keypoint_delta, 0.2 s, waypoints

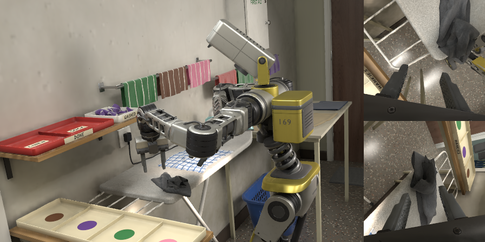R 2 541 1556, -60 63 -49, -49 -78 -40, 49. L -151 499 1400, -3 98 18, 98 -1 20, 56. Base. Camera 1513, -2 24 97, 99 10 0

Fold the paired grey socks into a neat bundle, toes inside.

R492531444498497496503503500 L479487466505501500496501498 B500500500
